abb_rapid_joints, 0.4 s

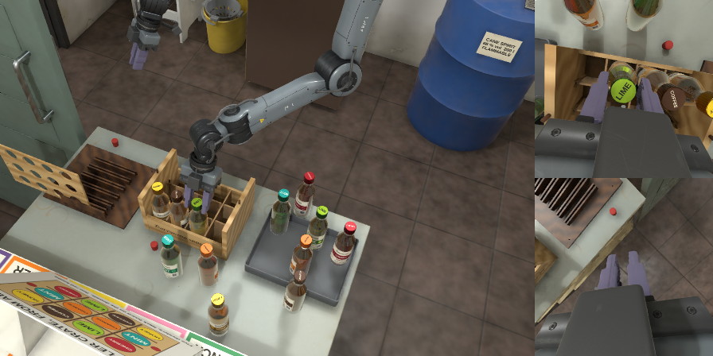R joints -11 27 -13 115 -36 -73 73, 407 -252 1124, 39 -8 -92, -21 -98 0, 15. L joints 14 9 -24 71 2 -67 46, 551 209 1028, 31 14 -94, 41 -91 0, 39. Torso joints 788. Base. Camera 968 823 2134, -45 -40 -80, -73 68 6
T_ROB_R: MoveAbsJ [-10.8,27.4,-13.2,114.7,-36.2,-73.0,72.5], vmax, fine, tool0;
T_ROB_R: g_MoveTo 14.8;
T_ROB_L: MoveAbsJ [14.4,9.0,-24.3,70.6,2.3,-66.7,45.8], vmax, fine, tool0;
T_ROB_L: g_MoveTo 39.1;
Set_torso [787.8];
Set_base [0.0,0.0,0.0];

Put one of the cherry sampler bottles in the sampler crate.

T_ROB_L: MoveAbsJ [13.3,9.8,-23.7,76.3,2.6,-71.1,45.6], vmax, fine, tool0;
T_ROB_L: g_MoveTo 39.3;
Set_base [0.1,0.1,0.0];
